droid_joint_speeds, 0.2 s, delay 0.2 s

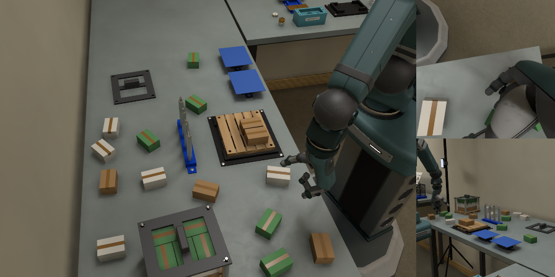R joints -22 8 124 43 -88, 420 113 94, 27 -54 -80, -24 77 -60, 50, tips 15 3 125, 15 91 125, 6 44 74. Torso joints 523. Base. Camera 826 483 769, -30 -62 -72, -90 44 -1

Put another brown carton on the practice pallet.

[-0.30, 0.04, 0.07, -0.77, 1.24, 0.48, 0.000, 0.000, 0.000, 0.000, 0.000, 0.000, 0.000, 0.000, 0.000, 0.000, 0.000, 0.000, 0.00]
